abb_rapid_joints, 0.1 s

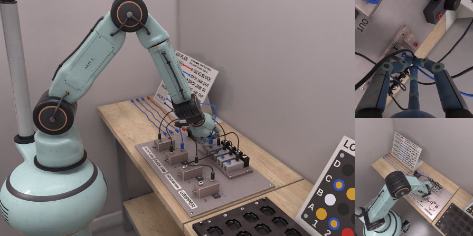R joints 27 31 123 105 32 -133, 513 -132 99, 62 23 -75, 76 5 65, 8, tips 0 -14 146, 9 5 147, -9 5 147. Torso joints 318. Camera -279 -1015 755, 53 73 -44, 81 -59 -2
MoveAbsJ [27.5,31.3,122.8,104.9,32.3,-132.9], vmax, fine, tool0;
g_MoveTo 7.5;
Set_thumb [0.0,-13.6,146.5];
Set_index [9.3,5.3,147.1];
Set_middle [-9.5,5.4,147.1];
Set_torso [318.3];

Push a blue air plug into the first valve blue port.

MoveAbsJ [27.5,31.7,122.8,105.4,32.4,-133.6], vmax, fine, tool0;
g_MoveTo 6.9;
Set_thumb [0.0,-13.5,146.4];
Set_index [8.8,5.4,146.5];
Set_middle [-8.7,5.3,146.8];
